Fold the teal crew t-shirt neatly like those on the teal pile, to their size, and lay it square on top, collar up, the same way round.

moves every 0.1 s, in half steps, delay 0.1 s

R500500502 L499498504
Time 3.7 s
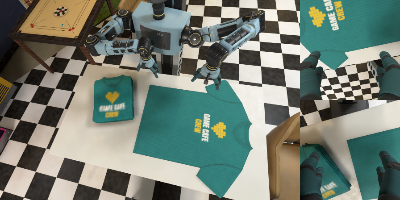C564 R478711401502600500589499454111t519434631i519566631m481566631r481434631e405669420 L557688363502600502410501544112t519566631i519434631m481434631r481566631e610648416

B499503502
B498511505
L501500502 B496521511
R506498501 B493532516
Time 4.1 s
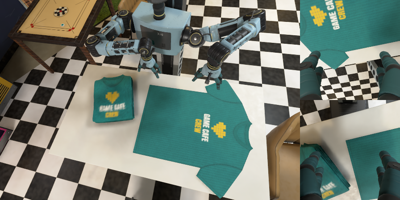C564 R482711400502600500590498456111t519434631i519566631m481566631r481434631e409669417 L561688363502600502410502543112t519566631i519434631m481434631r481566631e615648417

B490542522
B489550526
B487555529
B486559530
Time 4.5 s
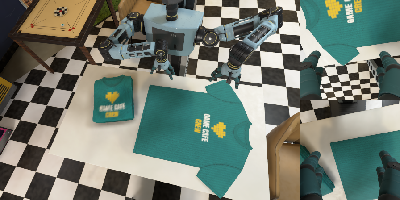C564 R507711394501600501593499462111t519434631i519566631m481566631r481434631e432669407 L589688363502600502407501537112t519566631i519434631m481434631r481566631e637648420

B486561531
B486561531
B487558530
B488553528
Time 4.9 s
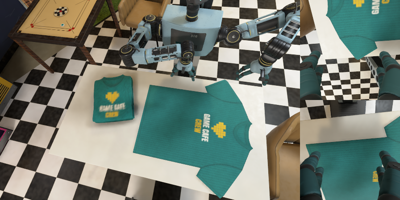C564 R539711389501600501595499470111t519434631i519566631m481566631r481434631e463669396 L623689365501600502404501528112t519566631i519434631m481434631r481566631e666648427

B490546524
B491538519
B494528514
B496517509
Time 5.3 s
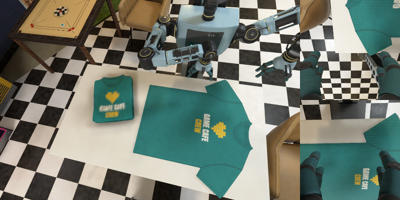C564 R559711388501600501597499476111t519434631i519566631m481566631r481434631e482669390 L645689369501600502403501523112t519566631i519434631m481434631r481566631e684648433

hold
hold
hold
hold
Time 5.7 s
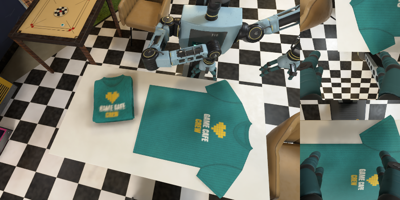C564 R560711388502600501597499476111t519434631i519566631m481566631r481434631e485669389 L645688370502600502402501522112t519566631i519434631m481434631r481566631e686648433

hold
hold
hold
hold
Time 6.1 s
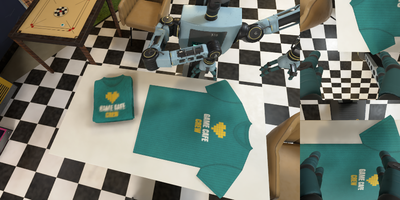C564 R561711388501600501597499477111t519434631i519566631m481566631r481434631e485669389 L646689370501600502402501522112t519566631i519434631m481434631r481566631e686648434

R480500499500494500500t500502500i500498500m500498500r500502500 L490500498500494500500t500498500i500503500m500503500r500497500
R464500496500486500500t500512500i500488500m500488500r500512500 L488504491500486500500t500488500i500512500m500512500r500488500
R436500491500474500500 L479510483500474500500t500488500i500512500m500512500r500488500
R414502490500464500500t500511500i500489500m500489500r500511500 L469516474500464500500t500489500i500511500m500511500r500489500
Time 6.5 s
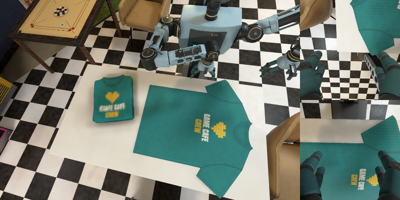C564 R557711387501600501598499482097t519444632i519557632m481557632r481443632e481670391 L645689368501600503401501517098t519557631i519442631m481442631r481558631e686647432

R398506487500458500500t500510499i500490499m500490499r500510499 L464522471498456500500t500489500i500511500m500511500r500489500
R393510485500454500500t500503501i500495501m500495501r500505501 L462528471498454500500t500496501i500506501m500506501r500494501
R393514485500452500500t500515500i500477500m500477500r500523500 L464532471498454500500t500484500i500524500m500524500r500476500
R396516490500452502500t500503500i500497500m500497500r500503500 L466536471498454501500t500499500i500501500m500501500r500499500
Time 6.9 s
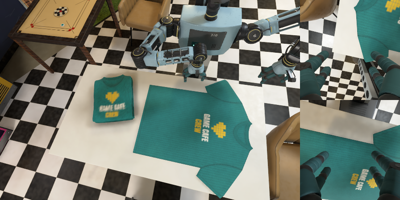C564 R542712384502600501600498505078t519452632i519547632m481547632r481453632e467674398 L640693364501600503400502493077t519547632i519454632m481454632r481546632e684644425

R399520493500452502500t500516499i500478499m500478499r500522499 L466538471498454501500t500487499i500520499m500520499r500480499
R403522494500454502500t500496499i500506499m500506499r500494499 L465542473498452501500t500504499i500493499m500493499r500507499
R403524494500454502500 L465548473500452500500
R405526492500454502500 L467552476500452500500
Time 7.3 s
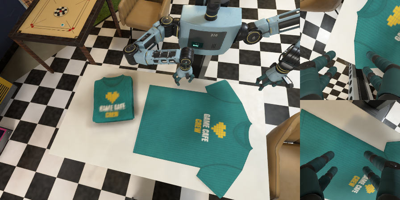C564 R527716383502600501595498530066t519457631i519540632m481540632r481460632e456677409 L635700359501600503405501469068t519543631i519459632m481459632r481541632e682641418

R406528490500454502500 L467558474500454500500t500503500
R408530489500452502500 L469562474498454501500
R412532490500452502500e459506571 L469564474498454501500
R416534491500452502500 L471566477498454501500e465476449
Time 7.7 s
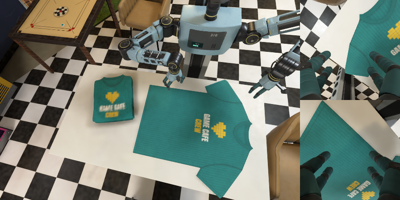C564 R512720381501600502585498552075t519454631i519545631m481545631r481455631e448680420 L630709355500600503415502447076t519546631i519454631m481454631r481546631e678638411

R420538492500454500500 L472566477498454500500e461478446
R422538490500454500500 L472568477498452500500e460480443
R424542491500454500500 L472570477498452500500e458486441
R424542491500454502500 L472572477498452501500
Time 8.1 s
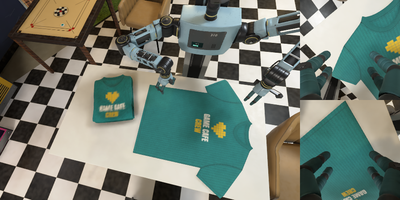C564 R500726379501600502570498572075t519454631i519545631m481545631r481455631e444680429 L626719351500600503431502427076t519546631i519454631m481454631r481546631e672635402

R426548493500454502500 L474574478498454501500
R428554493498452501500 L474578478498454501500e470518435
R430568494498452501500 L476586480498454501500e469526431
R434580493498454500500 L477594482498454501500e473540430
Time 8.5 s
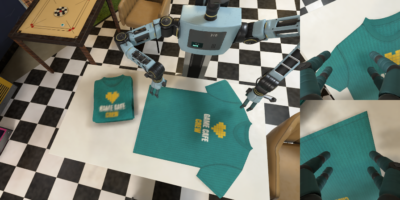C564 R489734377500600502550498587075t519454631i519545631m481545631r481455631e442682437 L621731348499600503451502413076t519546631i519454631m481454631r481546631e666636392

R442586493500456500500 L479596483498456501500e475546432
R450584495500460502500 L483592484498460501500e482554438
R460570495498468501500 L486576489498468501500e489550452
R472556498498476501500 L489558493498476500500e492542463
